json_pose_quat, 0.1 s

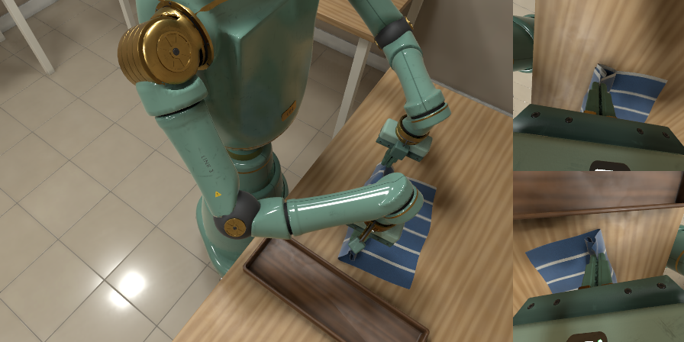R 428 -123 67, -11 -2 -99, -98 -17 12, 2. L 388 109 69, -11 -2 -99, 98 17 -11, 2. Base. Camera 452 -533 878, -33 43 -84, 80 60 0
{"right": {"position": [0.428, -0.123, 0.067], "rotation": [0.045, 0.764, -0.643, -0.037], "gripper": 0.002}, "left": {"position": [0.388, 0.109, 0.069], "rotation": [0.036, -0.643, -0.764, 0.042], "gripper": 0.002}, "base": [0.000, 0.000, 0.000]}

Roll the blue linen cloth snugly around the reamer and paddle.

{"right": {"position": [0.443, -0.121, 0.067], "rotation": [0.057, 0.763, -0.642, -0.044], "gripper": 0.004}, "left": {"position": [0.403, 0.112, 0.068], "rotation": [0.043, -0.642, -0.764, 0.054], "gripper": 0.003}}
